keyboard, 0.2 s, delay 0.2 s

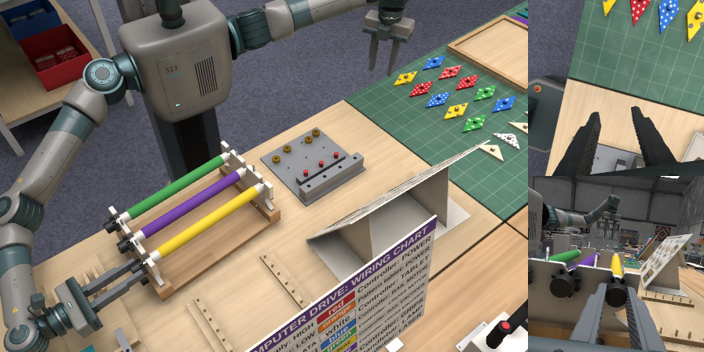R -354 929 517, 78 0 62, 62 0 -78, 28. L 303 842 1121, 0 100 0, 86 0 -51, 45. Base. Camera 1902, -4 76 65, 100 6 0

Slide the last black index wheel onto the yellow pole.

R> d2 w2 x28
